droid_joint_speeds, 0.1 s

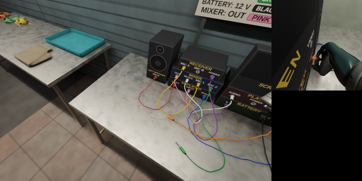R joints 75 83 -102 73 -134 70 -27, 411 -730 106, 38 -34 -86, -67 -74 -1, 2, tips 15 34 106, 19 56 109, 7 45 62, -10 43 56, -22 42 51. Torso joints 711. Base. Camera 128 -9 651, 67 -3 -74, -5 -100 0

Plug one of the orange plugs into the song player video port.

[0.00, -0.06, 0.01, -0.11, 0.03, -0.03, -0.05, 1.00, 0.000, 0.000, 0.000, 0.000, 0.000, 0.000, 0.000, 0.000, 0.000, 0.000, 0.000, 0.000, 0.000, 0.000, 0.000, 0.000, 0.000, 0.000, 0.00]
